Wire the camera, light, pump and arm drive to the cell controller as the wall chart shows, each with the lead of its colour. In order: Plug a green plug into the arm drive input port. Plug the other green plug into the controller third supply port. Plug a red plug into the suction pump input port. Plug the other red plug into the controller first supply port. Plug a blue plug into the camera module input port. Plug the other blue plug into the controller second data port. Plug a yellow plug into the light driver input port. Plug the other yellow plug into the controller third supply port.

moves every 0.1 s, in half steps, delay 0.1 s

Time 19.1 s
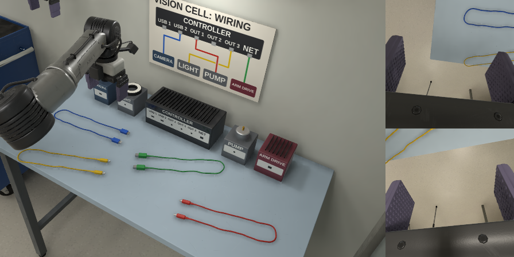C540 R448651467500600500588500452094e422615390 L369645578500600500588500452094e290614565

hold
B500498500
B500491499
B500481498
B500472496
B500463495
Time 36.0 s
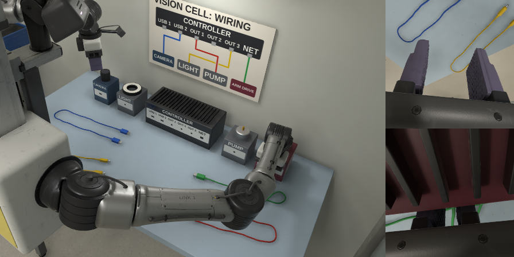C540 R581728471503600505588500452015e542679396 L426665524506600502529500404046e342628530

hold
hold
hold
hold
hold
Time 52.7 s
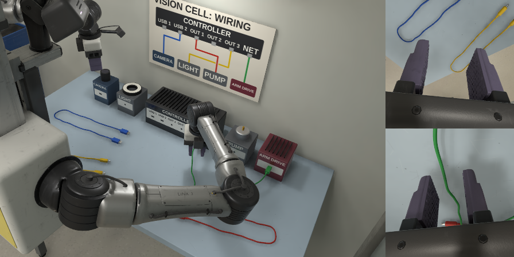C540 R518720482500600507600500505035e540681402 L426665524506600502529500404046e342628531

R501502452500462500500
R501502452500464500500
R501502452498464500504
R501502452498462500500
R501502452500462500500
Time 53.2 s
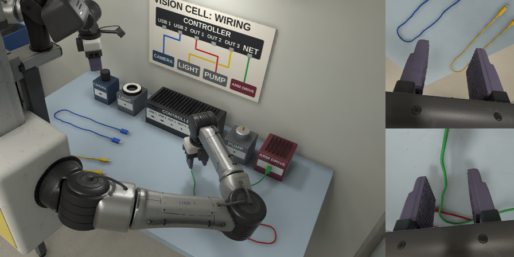C540 R518721469498600506592500538040e543680390 L426665524506600502529500404046e342628531

R501502452500462500500
R499504452500464500504
R499506452500464502500
R501508452500462502500
R501510452498462500500
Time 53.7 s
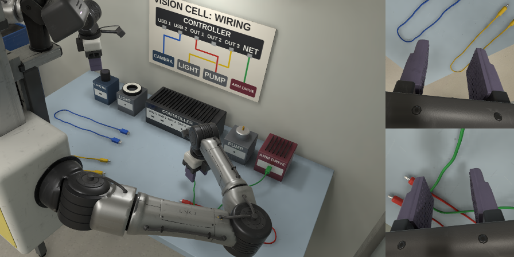C540 R518722456495600505574500567044e544679377 L426665524506600502529500404046e342628531

R501514452498464500500
R499518452500464500500
R501522454500464500503
R501526456500466500500
R501524464500472500500
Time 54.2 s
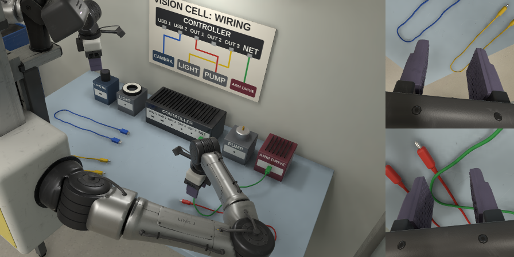C540 R518726445495600503550500586044e544677365 L426665524506600502529500404046e342628531

R499516474500480500500
R500510484500488500503
R500504494500494500500
hold
hold
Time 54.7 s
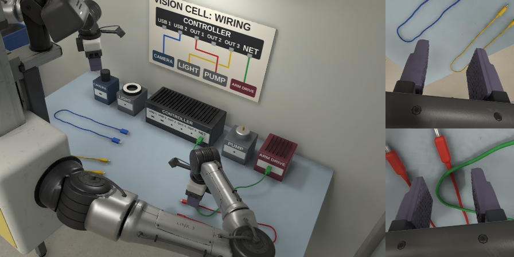C540 R519730439494600502535500594047e543677359 L426665524506600502529500404046e342628531

hold
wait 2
R484508504500494500487
R466516509500488500474e502508522
R454522513500486500500
R456526513500486500500
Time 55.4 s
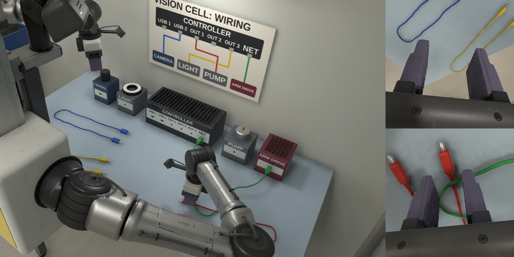C540 R514732440494600502530500595025e543678361 L426665524506600502529500404046e342628531

R472530507
R492528502500496500500
R512518498
R524508494
R530502491
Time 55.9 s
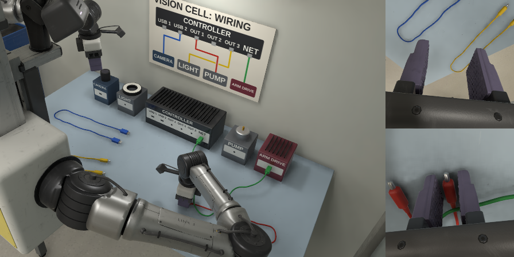C540 R511738441494600502524500597021e543681365 L426665524506600502529500404046e342628531

R528500491
R516500496
hold
hold
R500500500500500500479
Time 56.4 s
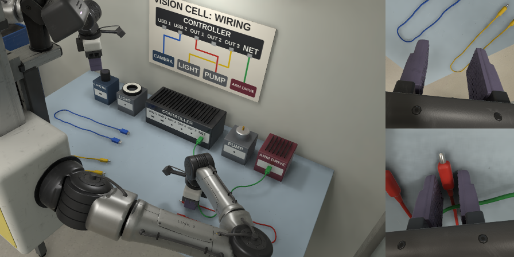C540 R515738440494600502525500597021e543680362 L426665524506600502529500404046e342628531

hold
hold
hold
hold
hold
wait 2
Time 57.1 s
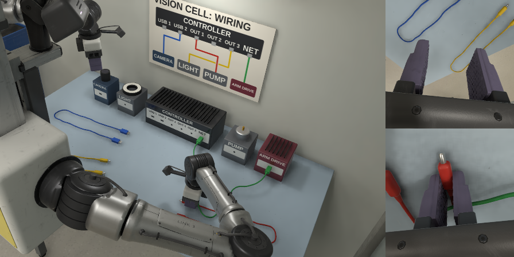C540 R515738440494600502525500597011e543680362 L426665524506600502529500404046e342628531

R500498500500502500500
R496484494500508500500
R490468488500514500500
R486466480500524500500
R483474472500532500500
R483480466500536500500
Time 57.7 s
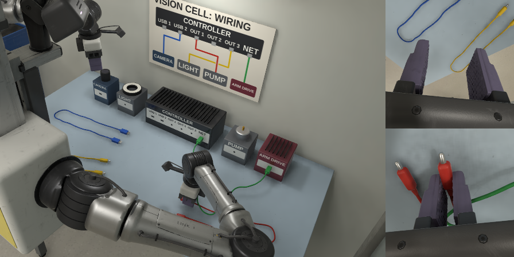C540 R513732437494600503537500593011e543678360 L426665524506600502529500404046e342628531

R483482466500538500500
R485480470498540500500
R490476478498540502500
R494470488500538502500
R500466494500538500500
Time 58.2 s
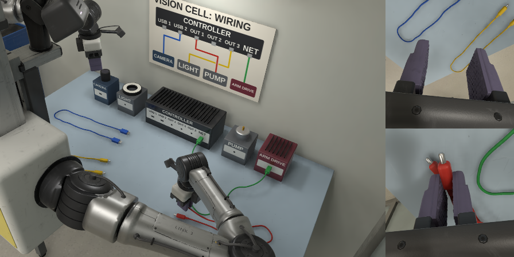C540 R510727430495600504565500576011e542674352 L426665524506600502529500404046e342628531

R508466504500538500500
R520470516500538500500
R537478531500538500500
R551488543500540500500
R561494551500540500500e509502534
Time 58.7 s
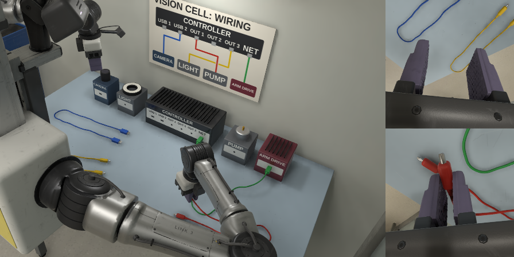C540 R515719433497600506589500546011e542672353 L426665524506600502529500404046e342628531

R565496555500538500500e509504540
R567496555500538498500e509502540
R567496555500538498500e507508544
R567496555500540498500e507506546
R567498555500540500500e505508548
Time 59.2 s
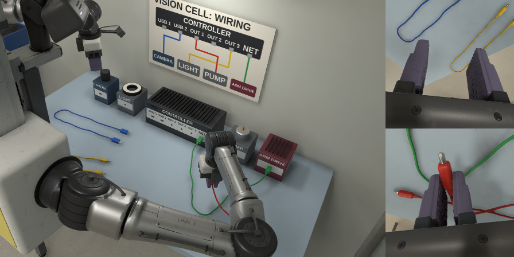C540 R532718448499600506599500512011e544673363 L426665524506600502529500404046e342628530

R567496555502538500500
R567496555502538498500
R563496553500536498500
R557498547500534498500
R545498537500526498500
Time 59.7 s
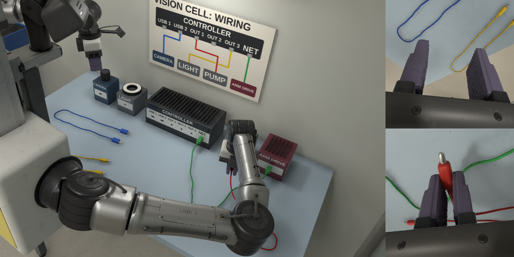C540 R549717462501600506597501478011e545675376 L426665524506600502529500404046e342628531

R530498523500518500500
R516500512
R506500504
R500500500500500498500
R498500500
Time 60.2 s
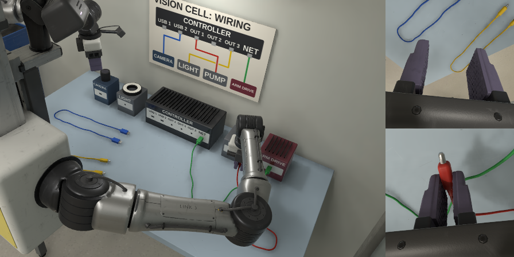C540 R555717466502600506594500467011e545676383 L426665524506600502529500404046e342628531

hold
R498502502
R490510516500506500500
R481522532500512500500
R469534551500516500500
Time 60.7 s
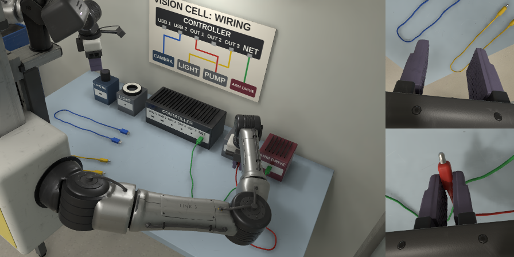C540 R553718469502600506593500464011e544676384 L426665524506600502529500404046e342628531

R465540559502518500500
R475538557502516500500
R489530546500512500500
R501516532500506500500
R506506522
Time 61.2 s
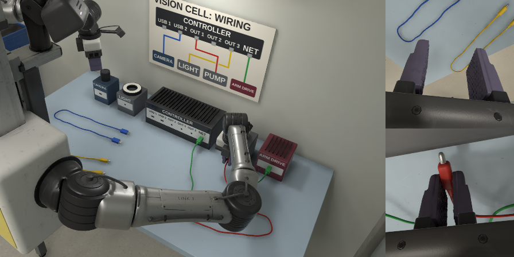C540 R547727482503600505588500452011e541682397 L426665524506600502529500404046e342628531

R510500516
R508500514
R508500516
R508500516
R510500520e496492518
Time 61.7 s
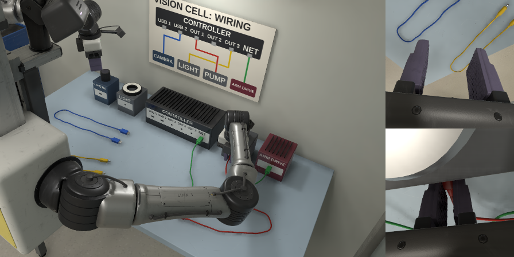C540 R549728486503600505588500452011e540682402 L426665524506600502529500404046e342628531

R512500522
R512500520
hold
R506500508
R502500504
